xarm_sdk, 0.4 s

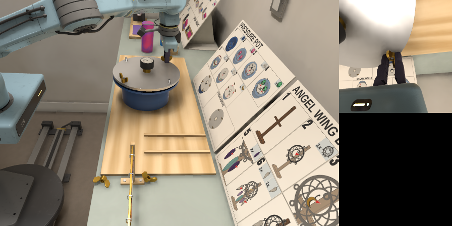R 656 134 136, 0 0 -100, -9 100 0, 14. Base. Camera 565 -737 549, 11 79 -60, 99 -8 8
arm.set_servo_cartesian([656.1, 134.3, 136.3, 179.8, 0.2, -175.1])
arm.set_gripper_position(168)
base.move(0.0, 0.0, 0.0)

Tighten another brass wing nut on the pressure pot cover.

arm.set_servo_cartesian([658.4, 132.9, 137.2, 179.8, 0.3, -190.8])
arm.set_gripper_position(6)
base.move(0.0, 0.1, 0.0)
